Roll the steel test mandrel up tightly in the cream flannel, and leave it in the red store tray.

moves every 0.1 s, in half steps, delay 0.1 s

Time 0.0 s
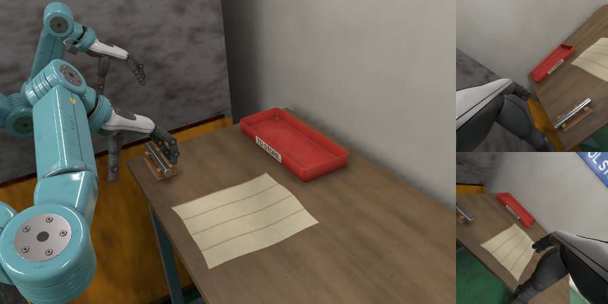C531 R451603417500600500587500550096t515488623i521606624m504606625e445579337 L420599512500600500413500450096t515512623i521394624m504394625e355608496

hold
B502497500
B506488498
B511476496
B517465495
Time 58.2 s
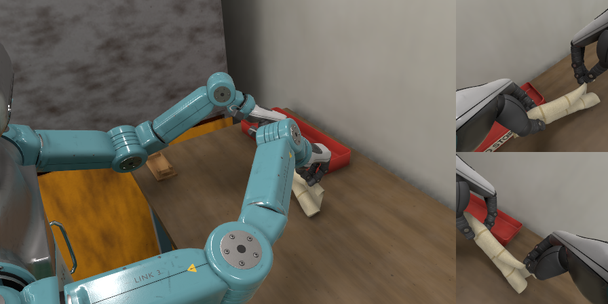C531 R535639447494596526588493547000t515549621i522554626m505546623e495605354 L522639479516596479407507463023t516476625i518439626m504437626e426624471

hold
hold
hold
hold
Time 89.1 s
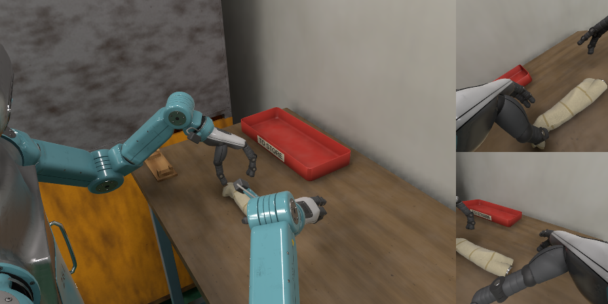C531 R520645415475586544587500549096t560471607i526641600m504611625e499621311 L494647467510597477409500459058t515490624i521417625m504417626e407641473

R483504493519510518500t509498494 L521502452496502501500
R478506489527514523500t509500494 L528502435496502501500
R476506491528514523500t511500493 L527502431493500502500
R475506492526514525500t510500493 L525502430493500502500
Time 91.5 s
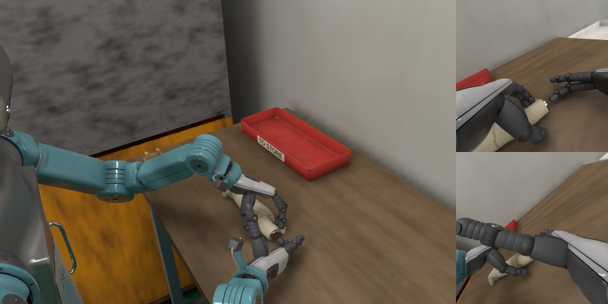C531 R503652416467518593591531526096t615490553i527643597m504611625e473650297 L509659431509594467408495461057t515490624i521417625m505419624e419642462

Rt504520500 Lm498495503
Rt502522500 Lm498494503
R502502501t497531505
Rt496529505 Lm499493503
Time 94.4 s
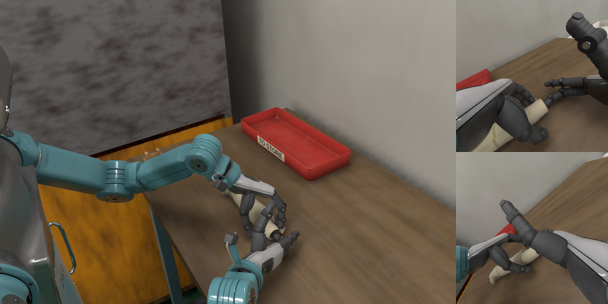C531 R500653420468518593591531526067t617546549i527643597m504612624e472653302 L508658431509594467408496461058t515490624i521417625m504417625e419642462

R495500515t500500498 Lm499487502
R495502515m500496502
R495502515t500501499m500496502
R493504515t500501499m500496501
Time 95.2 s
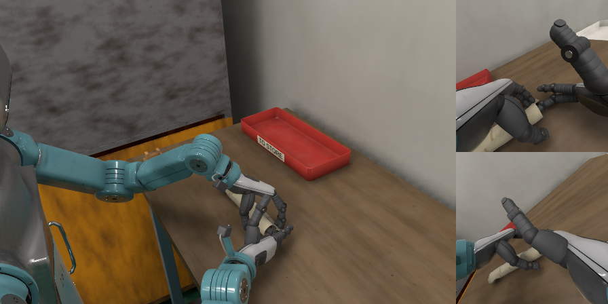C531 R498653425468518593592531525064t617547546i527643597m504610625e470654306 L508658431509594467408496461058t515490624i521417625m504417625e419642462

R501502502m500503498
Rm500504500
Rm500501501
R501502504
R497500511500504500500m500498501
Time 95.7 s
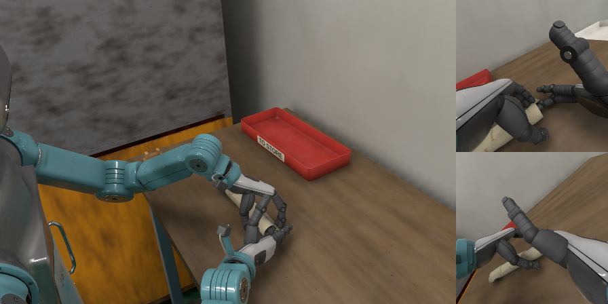C531 R497653425467518593591531526065t617548545i527643597m504614624e471654307 L508658431509594467408496461058t515490624i521417625m504417625e419642462

R495500517500508500500m500496502
R494500519502508501500t500499500m500494502
R495502517502508501500m501492503
R493502515500508500500m501492502
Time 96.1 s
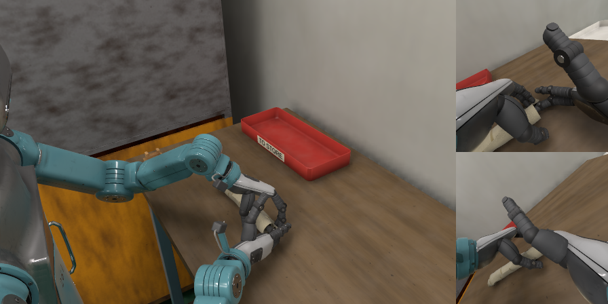C531 R497653428472518594592531522065t617548545i527643597m504612625e467657310 L508658431509594467408496461058t515490624i521417625m504416625e419642462

R494502513t500501499m501495501
R498502508m500500499
Rm500504498
Rm499508497 Lm499488503
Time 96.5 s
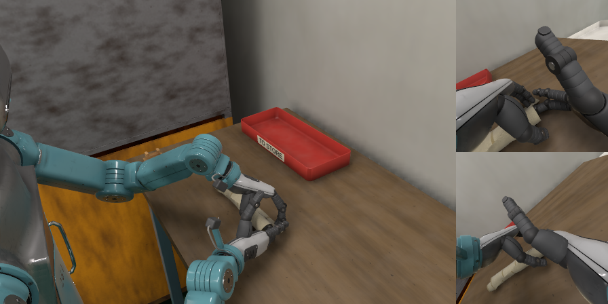C531 R495653430475518595593531518062t617548544i527643597m505607626e464659314 L508658431509594467408496461058t515490624i521417625m504416625e419642462

Rt500500501m499506498
Rm499501500
Rt500499501m500498501
hold
R504502499
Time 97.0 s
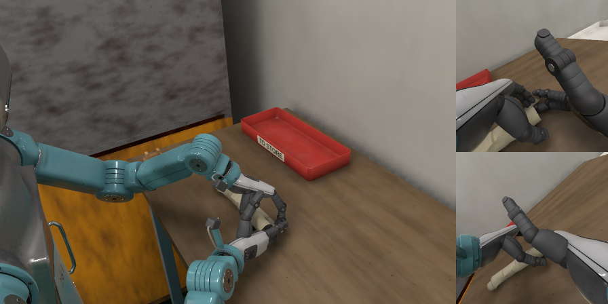C531 R495653430475518595593531519065t617548545i527643597m504612624e464659314 L508658431510594467408496461058t515490624i521417625m504417626e419642462

Lm498488502
hold
Rt500500499
Lm499488501
R502502499 L499518502
R507502490t500501499 L499512502
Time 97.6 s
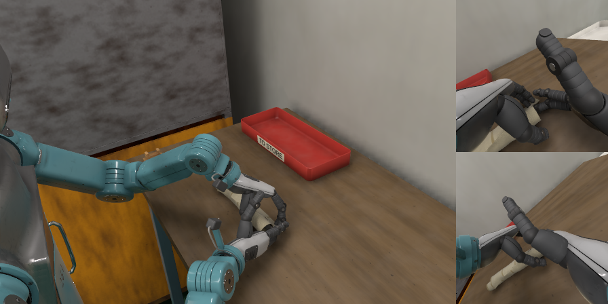C531 R496653430475518595593531519065t617548544i527643597m504612624e464659313 L508658431510594467408496461058t515490624i521417625m504416626e419642462

R513500479 L500504500
R516500474 L500494500
R515498471498500499500 L501480498m499493501
R512492474494500494500t500500501 L501464498m499498500
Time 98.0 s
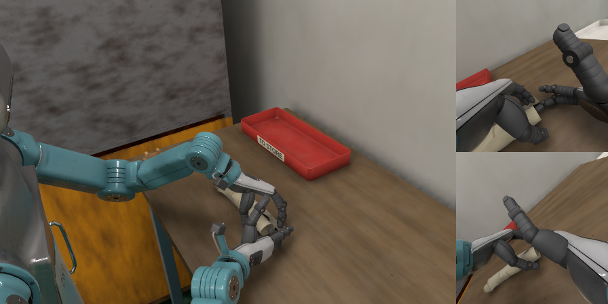C531 R498653425475518595593531518064t617549543i527643597m504612624e465658310 L508657431508594467408494461063t515490624i521417625m503407627e419642462

R508486481487500488500 L500454500m501507499
R502478488481498482500t500499501e528482496 L497456510m501510499
R498472493476498476500e536478505 L495460524502500501500m501509499
R498470493474498475500 L490472547506500502500
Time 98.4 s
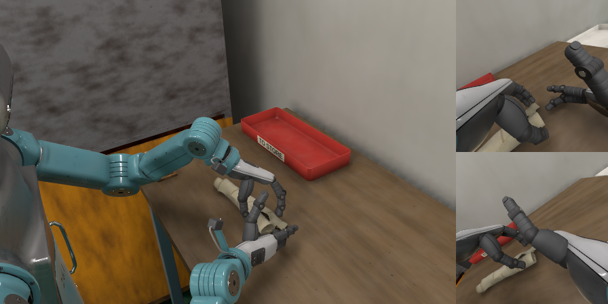C531 R499649421477531592596523516064t617548545i527643597m504612624e469656307 L508649432507594466408493461060t515490624i521417625m504414626e422638463

R497472495474498475500 L482482566506500502500
R495474496474498475500t500500499 L479490577508500502500
R493476502472498475500 L478492579508500500500
R490484512472498475500 L480490580508500500500
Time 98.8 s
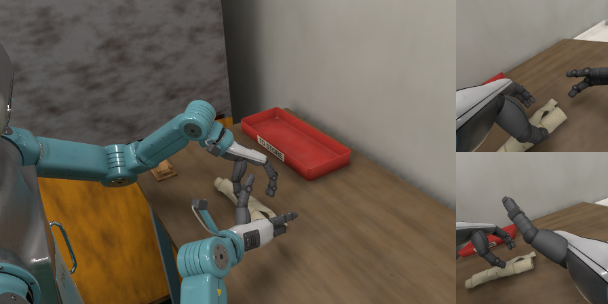C531 R499644420484551584599508514065t617548544i527643597m504612624e476651310 L504645446506596471408494461058t515490624i521417625m504416625e419635469

R485492521474498475500t500501499 L481488578508500502500
R482498526474498475500t500501500 L479486577508500502500
R482500526475498473500e518482551 L477486577508500502500
R481502528475498473500 L475488576508500500500
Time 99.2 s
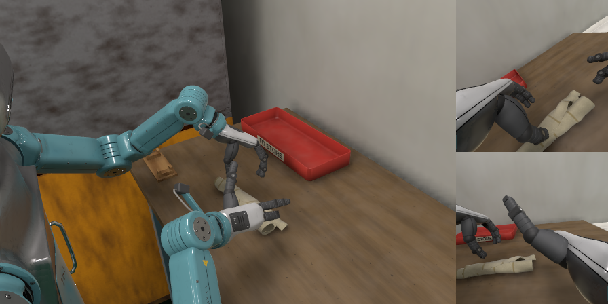C531 R496643424494568573599492515064t617549544i527643597m504612624e480648319 L499642462506597476408496461058t515490624i521417625m504417625e414632477

R481502528472498475500t500499501 L475490576508500500500
R479502527472498475500 L475490574508498502500
R479500527474498475500 L477488568508498502500
R482502526474498475500 L482490559511498503500
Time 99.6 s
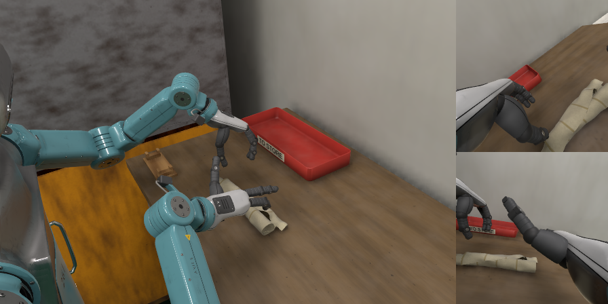C531 R493644429508581558595477520064t617548545i527643597m504612624e482644331 L494640478505598482408497460058t515490624i521417625m504417625e408629483

R482504526474498475500t500500499 L486494554515496507500
R483508528474498475500e503474553 L487496548517494507500
R482510530474498475500 L489496543515494507500
R482510530472498475500t500501499 L490496534513496506500
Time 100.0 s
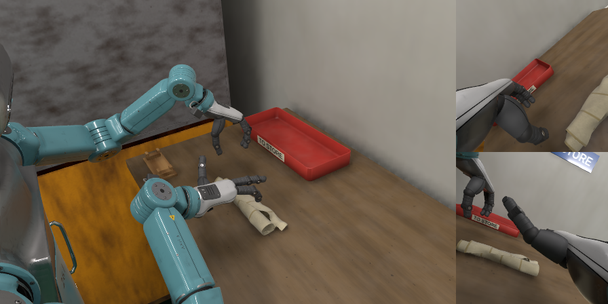C531 R489646434522588542590464526064t617548544i527643597m504612624e483640342 L491638490501600492410498457058t515490624i521417625m504417625e405626486

R481512530472498475500 L493496529511496505500
R481512528474498475500t500501500 L497498518508498502500
R484510526476498476500e494470546 L498500506504500501500
R491504516486498485500t500499500e501472530 L499500502502500501500
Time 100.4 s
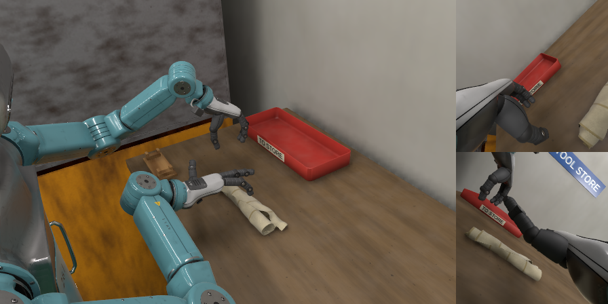C531 R486648439538589525582455535063t617549544i527643597m504612624e480636354 L489638495498600499411498455058t515490624i521417625m504417625e405624488

Rt500499501
hold
Rt500501501 L501500498
hold
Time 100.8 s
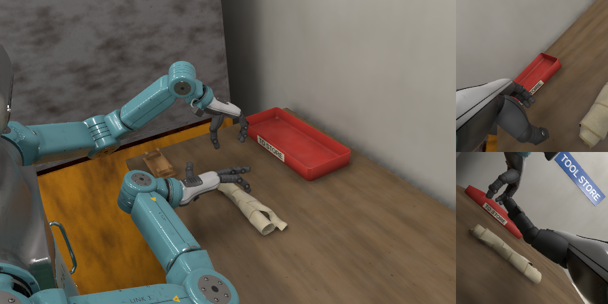C531 R486648440542588522579453538064t617549545i527643597m504612624e480632358 L489638495498600499411498455058t515490624i521417625m504417625e405623488

Rt500500501
Rt500499501
R496500499
hold
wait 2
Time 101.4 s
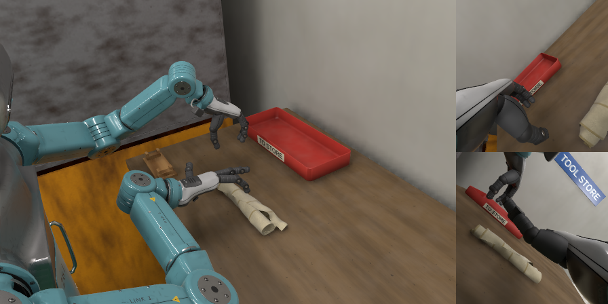C531 R485648440542588522580453538064t617548546i527643597m504612624e480632358 L489638495498600499411498455058t515490624i521417625m504417625e405624488

Rt500501502
Rt494513507m500507499
Rt477534518m500519495
Rt455547521m500529488
Rt452540518m500530481
Rt461524510m500517488
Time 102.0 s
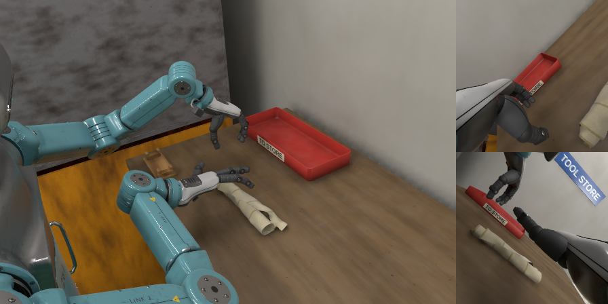C531 R485648440542588522580453538043t596580563i527643597m504631619e480632358 L489638495498600499411498455058t515490624i521417625m504417625e405624488

Rt478510506m501509491
Rm501505495
Rt495501502m500504496
R499514502498500499500e502496501
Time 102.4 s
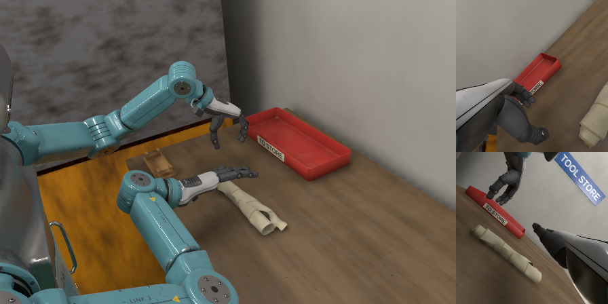C531 R485648440542588522580453538029t558603574i527643597m505651604e480632358 L489638495498600499411498455058t515490624i521417625m504417625e405624488

R499542502m500501499e505496497
R499562502e500506494
R502570501e492518491
R501566502e485528489
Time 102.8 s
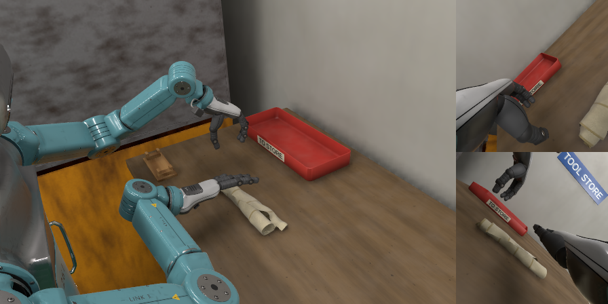C531 R485656441542588521579453538029t556604575i527643597m504653602e481632357 L489638495498600499411498455058t515490624i521417625m504417625e405624488

R504560501498498499500e483532488
R502552501e485526489
R502546499500500500500e488518492
R501532498
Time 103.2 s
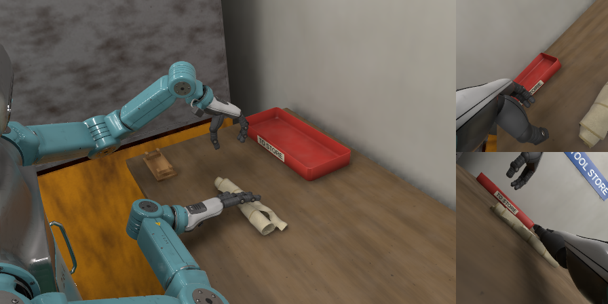C531 R486669441542588520579453539030t556604575i527643597m504653602e477638355 L489638495498600499411498455058t515490624i521417625m504417625e405624488

hold
Ri500499501
hold
R500502500i500498502
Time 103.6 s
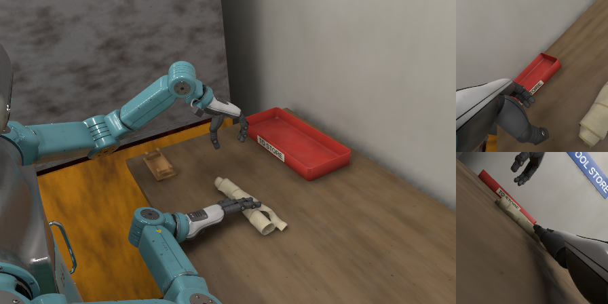C531 R486672441543588521579452539030t556604575i527645595m504653602e476639354 L489638495498600499411498455058t515490624i521417625m504417625e405623488

Ri499497503
R500502500
R502504501i499497504
R513504506
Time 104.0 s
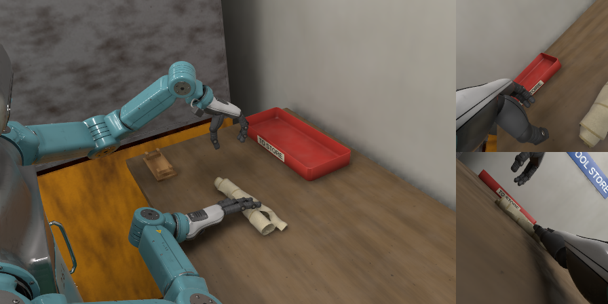C531 R486672441543588521579452539030t556604575i527645595m504653602e476639354 L489638495498600499411498455058t515490624i521417625m504417625e405623488

R526504512i500496504
R544502522i500496505
R556502528i500496504
R562498529
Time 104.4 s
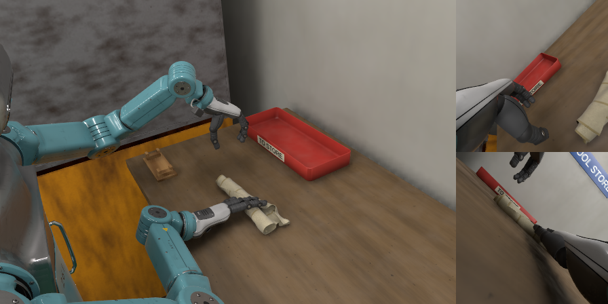C531 R491673443543588521579453539030t556604575i526643597m504653602e477638355 L489638495498600499411498455058t515490624i521417625m504417625e405623488

R560498529
R562500529i500502498
R564504530i500503497
R565504528t499499502
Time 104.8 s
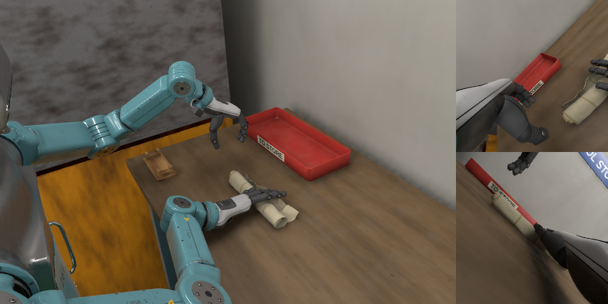C531 R503672450543588521579452539027t556605573i526641599m504653602e478635358 L489637495498600499411498455058t515490624i521417625m504417625e405623488

R563502527t499499503
R563504527
R562506529
R565506528
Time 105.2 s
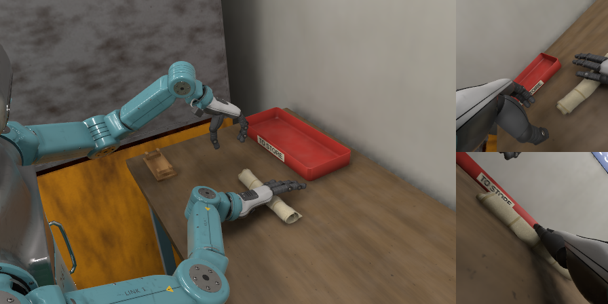C531 R516671456542588521579453539029t556604574i526643597m504653602e477630363 L489637495498600499411498455058t515490624i521417625m504417625e405623488

R563506525t500499502
R552506520
R538506514
R521506506t499500500
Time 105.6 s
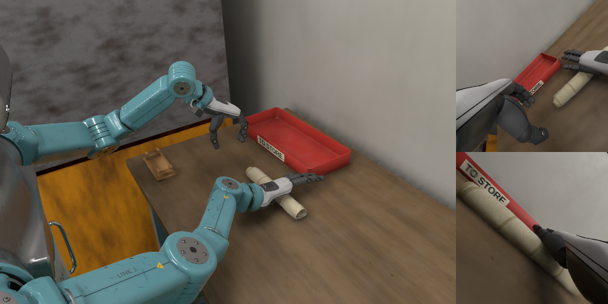C531 R528671462542588521579453539030t556603576i526643597m504653602e472624373 L489637495498600499411498455058t515490624i521417625m504417625e405623488

hold
hold
R500506500t501500499
hold
